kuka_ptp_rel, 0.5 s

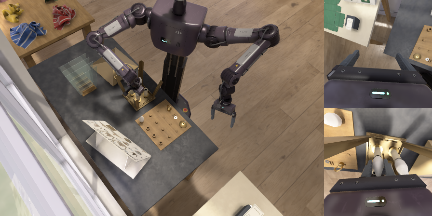R joints 72 43 -110 110 -66 -13 -9, 309 -150 137, -18 5 -98, -28 -96 1, 32. L joints -3 119 -6 126 -54 -8 110, 451 425 397, 41 22 -88, -27 -90 -35, 110. Torso joints 945. Base. Camera 1204 238 1725, -47 -10 -88, -33 94 7

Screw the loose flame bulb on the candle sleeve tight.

R: PTP_REL {A1 -4.48, A2 6.34, A3 3.97, A4 2.84, A5 4.23, A6 -3.19, A7 22.38}
R: GRIP(26.6)
L: PTP_REL {A1 -0.66, A2 0.04, A3 0.52, A4 -0.23, A5 0.02, A6 0.00, A7 0.08}
